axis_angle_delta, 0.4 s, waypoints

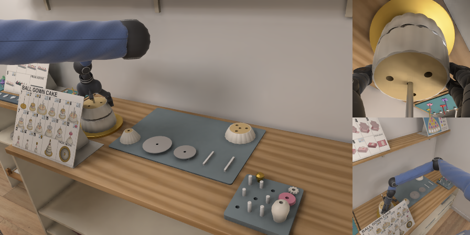R 794 10 115, 27 27 -92, -71 71 0, 132, tips 0 -79 178, 15 77 179, -15 74 179. Base. Camera -150 -1113 788, 72 49 -49, 52 -85 -10

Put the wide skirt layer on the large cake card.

position: 0.1 -0.1 -0.3; rotation: 0.38 -0.92 -0.09 0.1; gripper: 11.8; thumb: 0.0 1.1 0.2; index: 0.0 -0.9 0.2; middle: 0.0 -0.7 0.1
base: 0.0 0.0 0.0
